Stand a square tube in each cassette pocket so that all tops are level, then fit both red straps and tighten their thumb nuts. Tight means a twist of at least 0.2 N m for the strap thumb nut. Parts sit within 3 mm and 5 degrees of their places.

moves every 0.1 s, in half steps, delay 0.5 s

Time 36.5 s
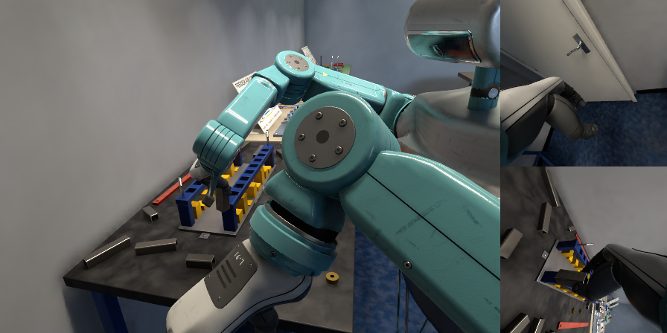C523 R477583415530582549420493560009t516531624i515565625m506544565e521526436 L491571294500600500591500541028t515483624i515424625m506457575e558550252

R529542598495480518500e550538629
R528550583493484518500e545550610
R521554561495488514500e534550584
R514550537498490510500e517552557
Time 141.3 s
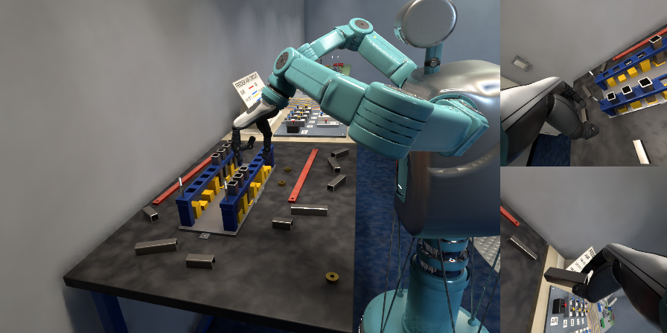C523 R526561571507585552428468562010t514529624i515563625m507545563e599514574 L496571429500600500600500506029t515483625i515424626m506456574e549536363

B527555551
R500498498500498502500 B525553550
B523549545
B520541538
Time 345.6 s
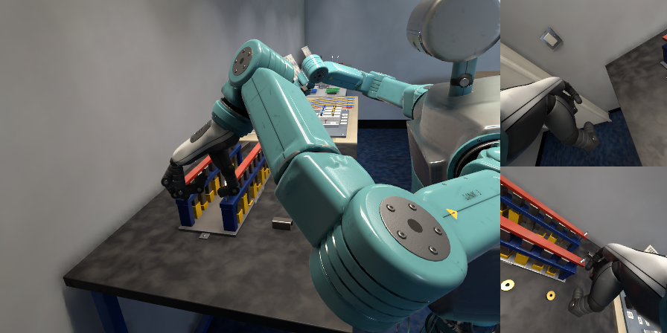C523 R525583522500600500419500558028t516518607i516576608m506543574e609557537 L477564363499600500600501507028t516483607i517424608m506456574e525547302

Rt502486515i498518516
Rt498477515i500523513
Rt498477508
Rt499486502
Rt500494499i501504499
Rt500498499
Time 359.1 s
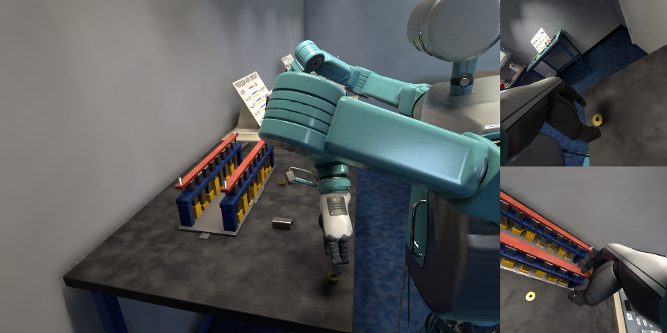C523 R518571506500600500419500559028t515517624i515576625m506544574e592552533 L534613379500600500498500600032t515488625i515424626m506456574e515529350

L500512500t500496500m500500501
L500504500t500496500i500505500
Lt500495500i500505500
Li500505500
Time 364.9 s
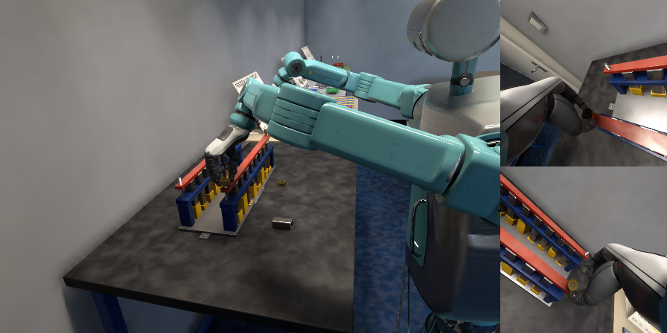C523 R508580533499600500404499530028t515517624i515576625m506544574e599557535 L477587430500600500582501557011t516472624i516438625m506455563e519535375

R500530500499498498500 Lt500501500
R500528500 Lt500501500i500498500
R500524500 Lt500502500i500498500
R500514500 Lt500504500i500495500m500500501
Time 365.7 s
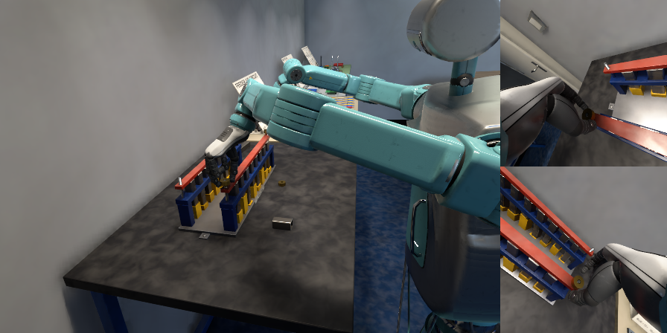C523 R508586533500600499404500529028t515517624i515576625m506544574e600559535 L477587430500600500582501557015t515475625i516436625m506455563e518536375

L500500500500474500500m500499504
L502498499500474500500
L502498499500480500500
L500500500500488500500m500500501
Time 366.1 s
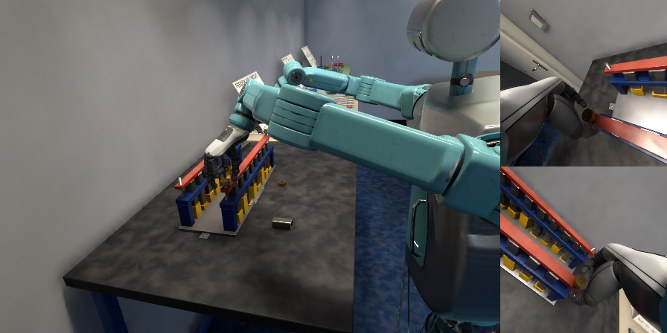C523 R508587533500600499404500529028t515517624i515576625m506544574e601559535 L477587430500600500580501560027t515483625i516425625m506457568e519536375

hold
hold
L500500500500500500500
hold
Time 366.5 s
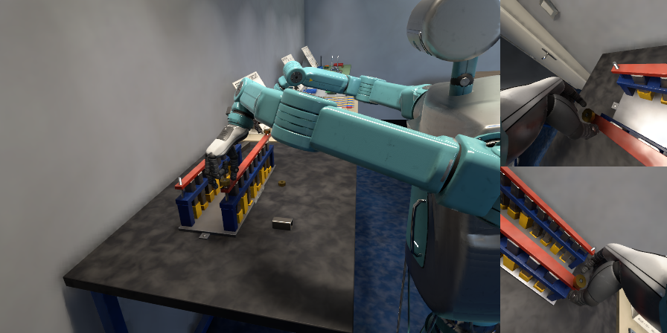C523 R508587533500600499404500529028t515517624i515576625m506544574e601559535 L477587431500600500569500573028t515483625i516424625m506456573e520538380

hold
R480500495502500501500 L497500482
R462500492 L496500464
R458500493 L488500460
R466500499 L485500471
R474500510t500505500 L480498481t500496500i499499500
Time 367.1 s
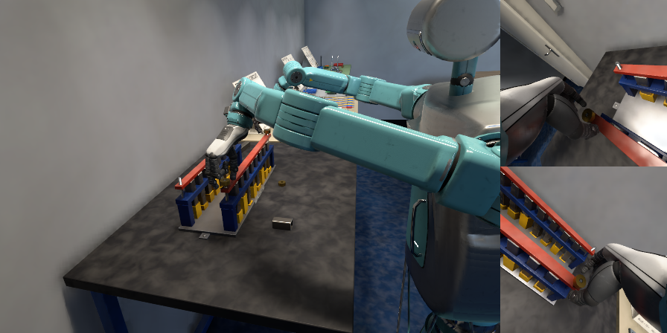C523 R508587533500600499404500529028t515517624i515576625m506544574e601559535 L477587431500600500566500575028t515483625i516424625m506456574e521539382

R478500517t498508500 L475500485t501493500
R484500523t496510499 L471500492t504490500
R494500529t493511499 L470500503t507489500
R505502532t491508499 L478500517t509491499
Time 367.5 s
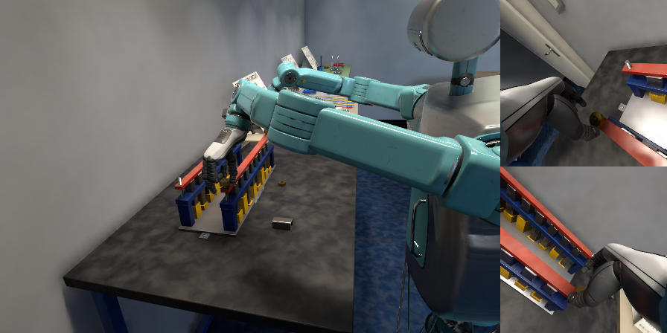C523 R502587531500600500404500529034t516512625i515576625m506544574e595559534 L476587425500600500566500575033t514488625i516424625m506456574e518538376

R513502532t489505499 L485500525t512494500
R523502522t488499499 L496502530t511500500
R528502511t491494500 L508502527t506504501
R529504498t495491501 L516502520t502506501
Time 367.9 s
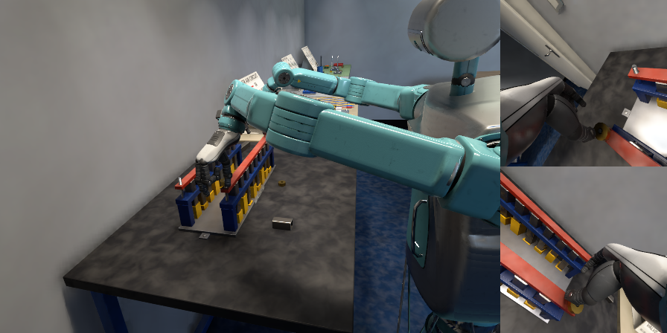C523 R498587533500600500404500529031t522514625i515576625m506544574e591559532 L473587422500600500566500575032t509487624i515424625m506456574e517538374

R521502487t499490501 L520500513t499507501
R513502480t502491501 L524500505t496508501
R506500477t504493501 L524500497t494508501
R497500476t506495501 L519500486t493507500e488498474
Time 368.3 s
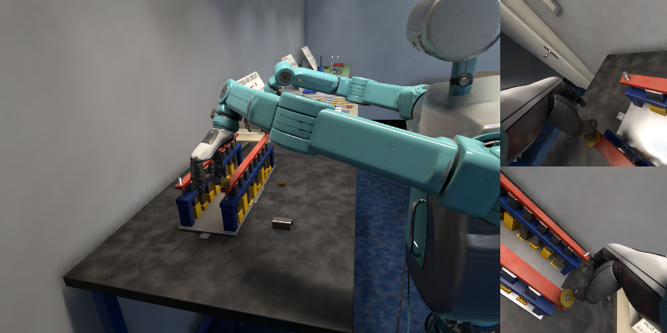C523 R500587538499600500404499529018t512528622i515576625m506544574e593559533 L469587426500600500566500575020t520475623i515424625m506456574e519540380

R489498476t508498501 L512500478t492503500e485500471
R478498482t509501501 L503502474t491500499e487498470
R474500491t509505501 L495502474t492496499e491494476
R474500504t507509500 L485500477t494493499e494494481
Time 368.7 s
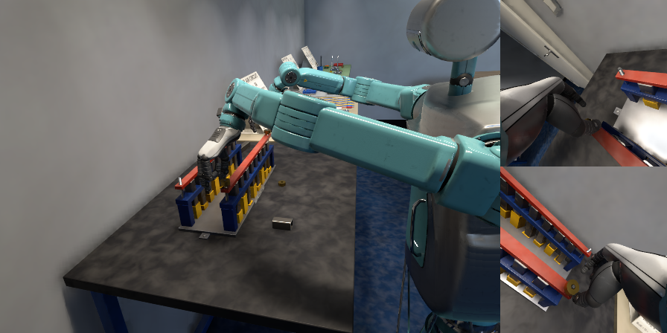C523 R504587536499600501404499529028t507517623i515576625m506544574e597560535 L473587429500600500566500575026t523481624i515424625m506456574e520539381

R477500513t504512500 L477500484t498491500e497498490
R483500522t500513500 L473500493t501491500e501502502
R493500527t496512499 L472500504t505491500e503512516
R504500528t494509499 L477500515t508493500
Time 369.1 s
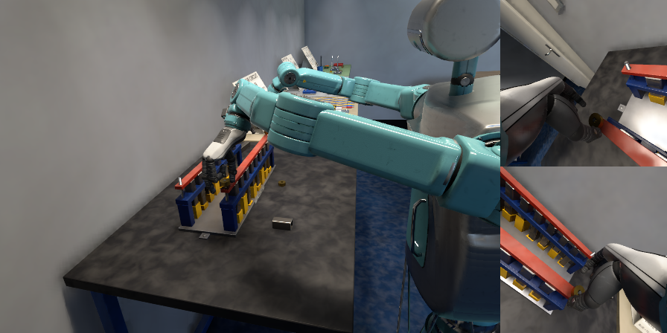C523 R502587532500600500404500529038t514508625i515576625m506544574e595560534 L476587425500600500566500575036t515490624i515424625m506456574e518539376

R512502528 L484502523t510496501
R521502521t491500500 L496502528t511501501
R527504513t489494500 L507502529t509505502
R527504500t490489501 L517502524t507509502
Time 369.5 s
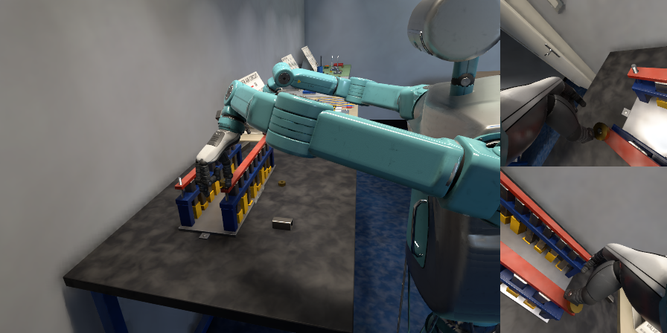C523 R498587533500600500404500529031t523514625i515576625m506544574e591560532 L473587422500600500566500575031t507486624i515424625m506456574e517538374

R526506490t492484502 L523502516t503511502
R517504480t497482502 L526502505t499511501
R507504475t502484502 L524500495t495510501
R496500474t505489501 L517500487t494506500
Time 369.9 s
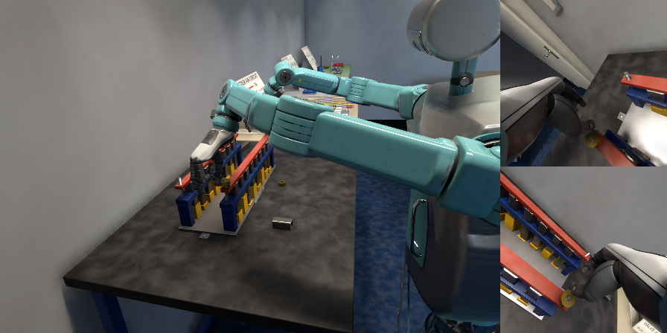C523 R500587537499600500404499529014t519531622i515576625m506544574e593559533 L469587426500600500566500575018t515473623i515424625m506456574e519540379

R487500479t506495501 L513500480t493503500
R481500487t506500501 L503500476t494499499
R477500494t505504500 L495500474t495496499e492488473
R476500505t504507500 L486500479t496493499e497488482
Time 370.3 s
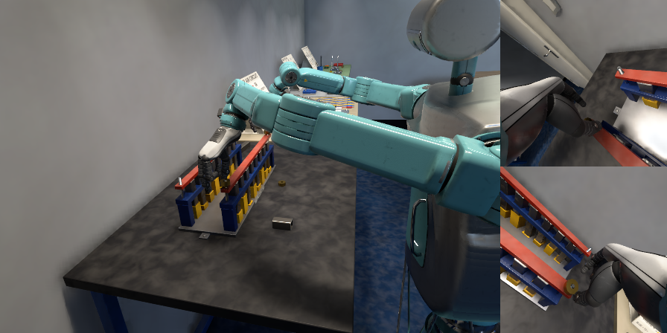C523 R504587536499600501404499529028t507517624i515576625m506544574e597560534 L473587429500600500566500575028t523483625i515424625m506456574e520541381

R478500511t503510500 L479500485t498491500e500490494
R484500511t500513500 L481500491t500490500
Rt497515499 Lt504489500
Rt495514499 Lt507490500
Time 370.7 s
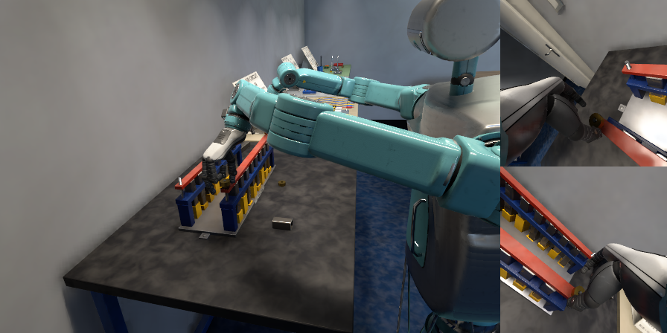C523 R502588532500600500404499529038t513507625i515576625m506544574e595560534 L476587425500600500566500575036t517491625i515424625m506456574e518539376

Rt494509499 Lt507493500
Rt493506499 Lt508495500
Rt492504499 Lt508498500
R501500510t492501499 L493500504
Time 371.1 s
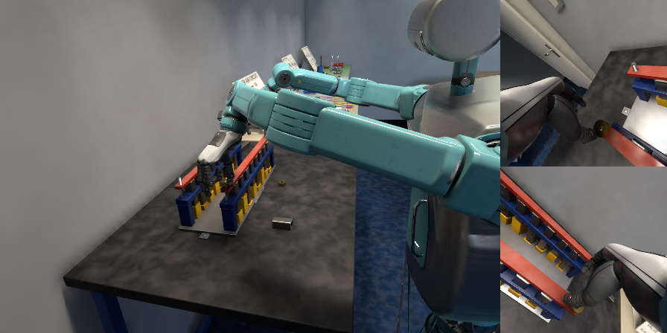C523 R498587532500600500404500529033t521512625i515576625m506544574e591560532 L473587422500600500566500575031t509486624i515424625m506456574e518537374

R500500521t492499500 L486500508t507502501
R503500526t493496500 L481500514t507504501
R510502528t494494501 L483500522t507507501e508520527
R519504522t495492501 L491502526t505508501e508524529
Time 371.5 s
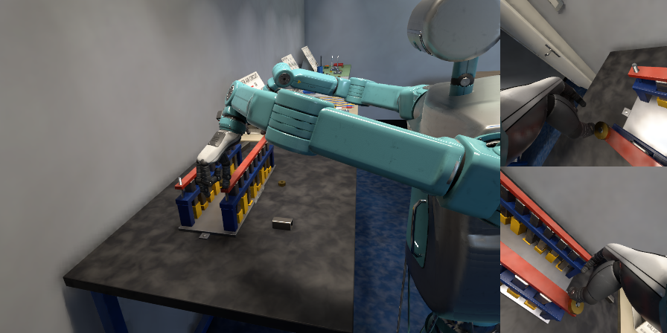C523 R498587533499600500404499529023t519522624i515576625m506544574e591560532 L473587422500600500566500575023t512477624i515424625m506456574e518537374

R525504514t496490501 L502504527t503510501e511514530
R528504504t498489501 L512502526t500510501
R525504493t501488501 L518500520t497509500
R520502484t504490501 L522500510t495507500
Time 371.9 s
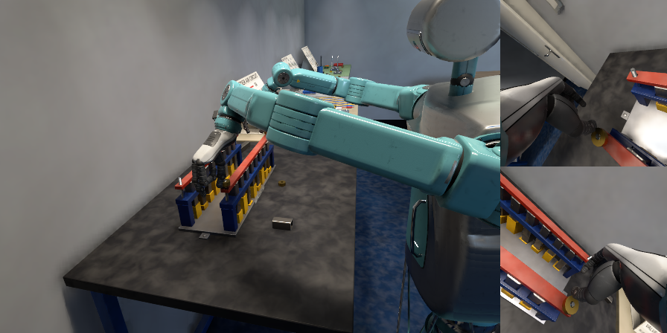C523 R498587535499600500404499529020t514526623i515576625m506544574e591560532 L470587423500600500566500575020t517475624i515424625m506456574e518538376

R510500478t505494501 L523500500t495503500
R502500479t506498501 L520500490t495501500
R492500479 L516500483t496498500
R484500482t504503500 L508500479t496497500e485506471
